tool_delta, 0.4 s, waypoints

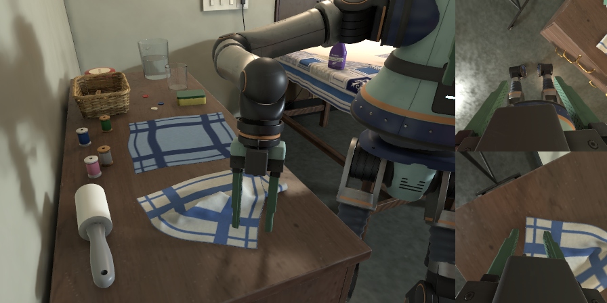R 38 367 407, -5 98 -21, -99 -2 15, 42. L 366 141 447, 0 100 0, -92 0 40, 80. Camera 398, 0 50 87, 100 1 0

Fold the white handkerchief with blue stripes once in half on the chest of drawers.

R500502524500500501500 L500500500
